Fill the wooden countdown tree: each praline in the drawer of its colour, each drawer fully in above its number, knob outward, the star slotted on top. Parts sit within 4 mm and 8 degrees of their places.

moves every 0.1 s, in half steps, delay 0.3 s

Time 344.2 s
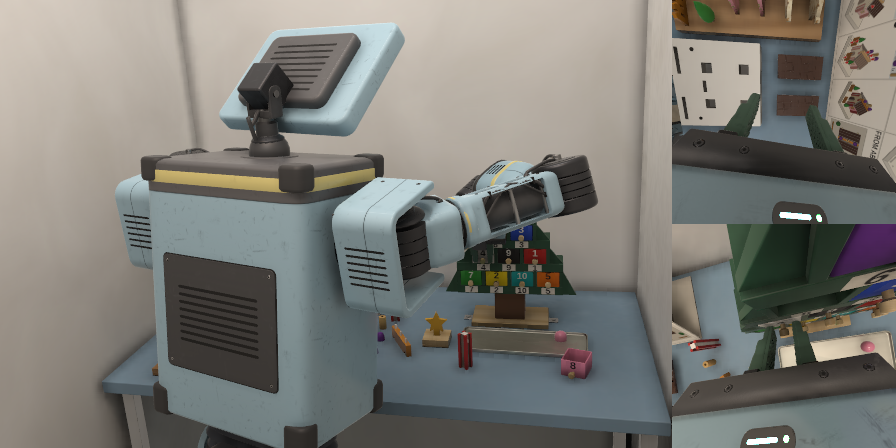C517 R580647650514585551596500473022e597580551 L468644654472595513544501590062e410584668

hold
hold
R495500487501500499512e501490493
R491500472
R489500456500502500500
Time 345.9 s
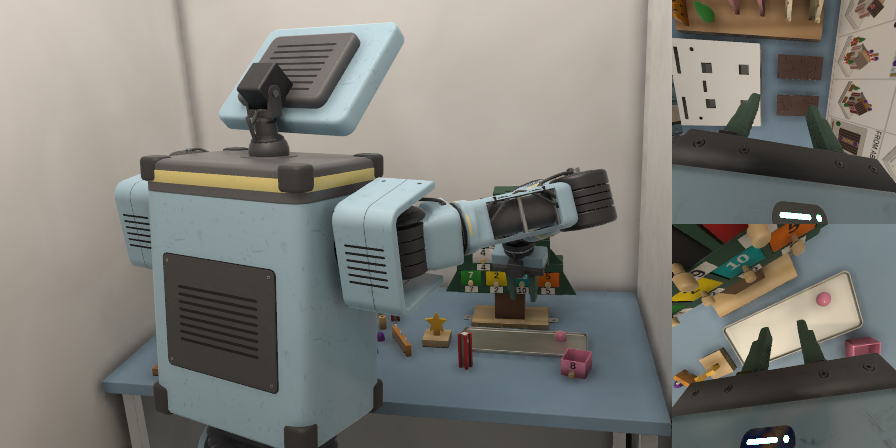C517 R601666624511598519585500448034e601587542 L468644654472595513544501590062e410584668

R541534492487510507500
R531526493489508506500
R521518495493506504500
R511508497
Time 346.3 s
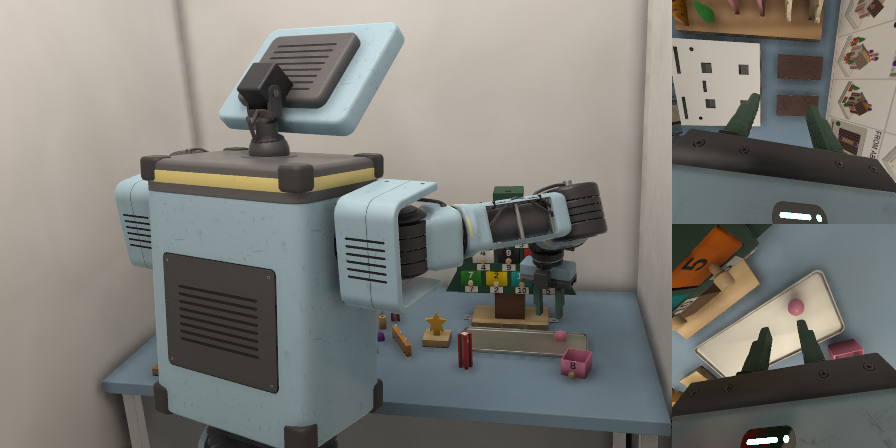C517 R613675621503600505580500440034e599593548 L468644654472595513544501590062e410584668

hold
R501500501500500500500
hold
R500500500
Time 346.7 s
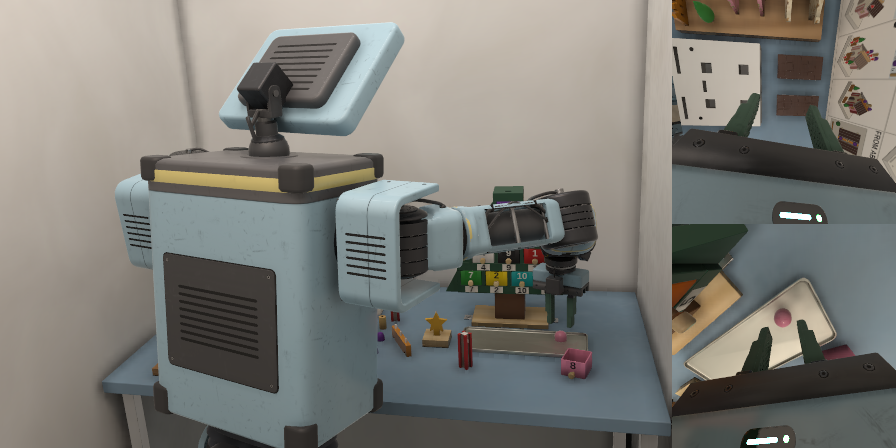C517 R617679620501600500578500437034e597596550 L468644654472595513544501590062e410584668

R500500500
R500508503
R500518506
R502524504
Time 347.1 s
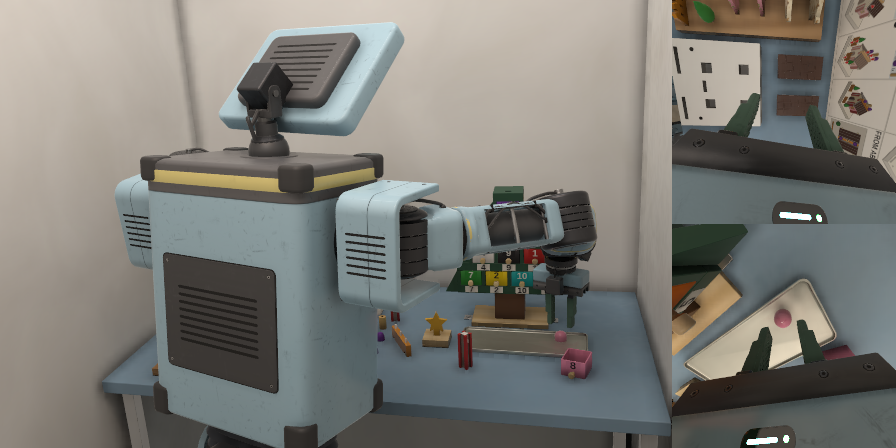C517 R617679620500600500578500437034e597596550 L468644654472595513544501590062e410584668

R501524501
R501522499
R500520500
R500520500
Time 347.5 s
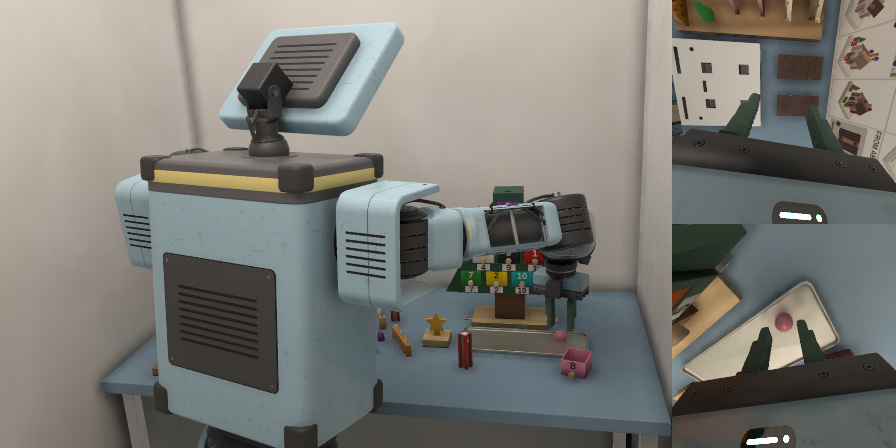C517 R617682621500600500578500437034e596599552 L468644654472595513544501590062e410584668

R499518499
hold
R500502500
hold
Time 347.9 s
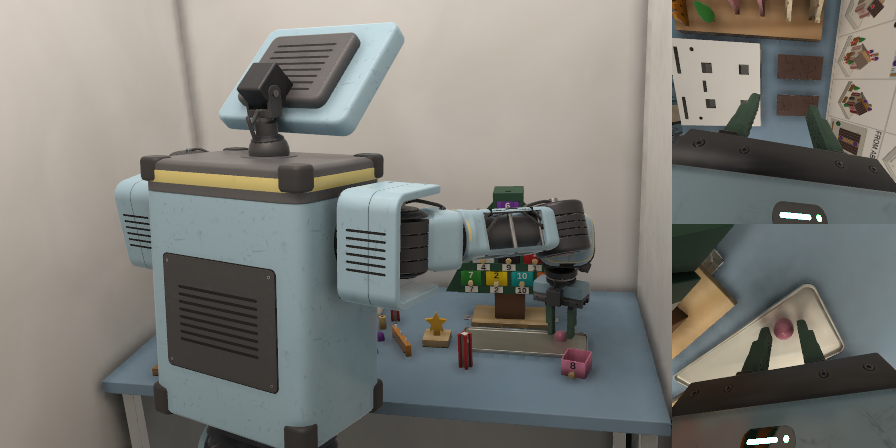C517 R617687620500600500578500437034e595601553 L468644654472595513544501590062e410584668

hold
R500500500500500500497
hold
R500500500500500500497
hold
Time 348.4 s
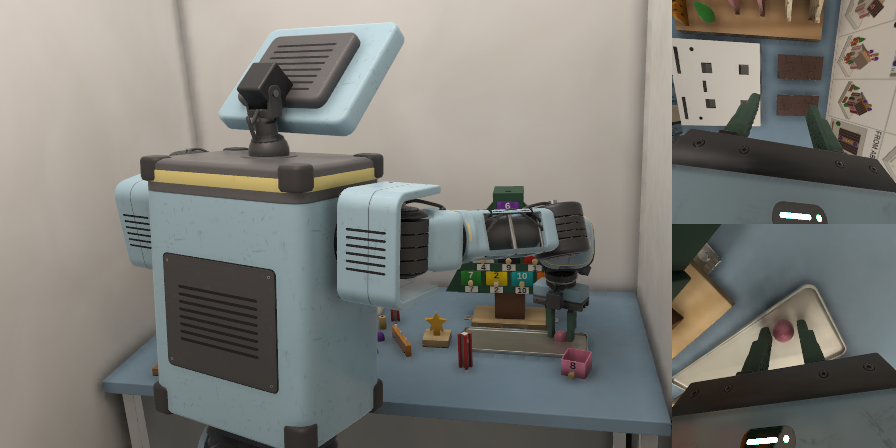C517 R617688620500600500578500437033e595601553 L468644654472595513544501590062e410584668

R500500500500500500497
hold
R500500500500500500497
hold
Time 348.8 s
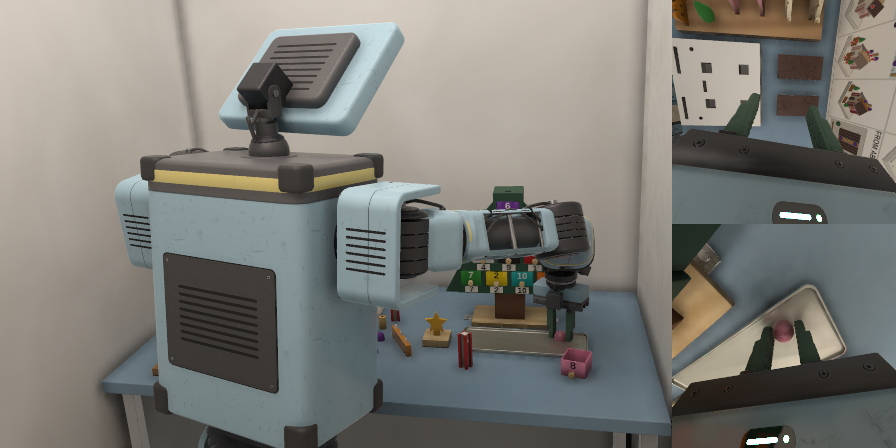C517 R617688620500600500578500437026e595601553 L468644654472595513544501590062e410584668

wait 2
R500486500
R499468501e507474496
R501452501
R501448499500502500500
R500452492499510501500
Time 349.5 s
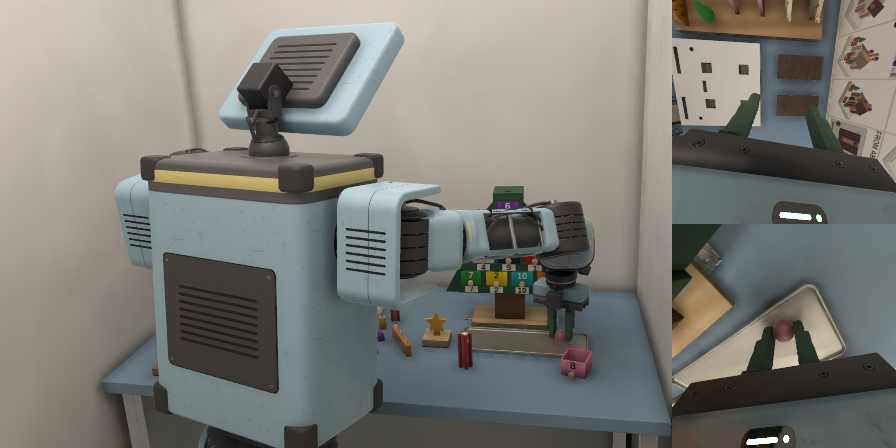C517 R617686621500600500578500437026e596599553 L468644654472595513544501590062e410584668

R498464484499518501500
R499480477500526500500
R498494473500532500500
R498498470500536500500
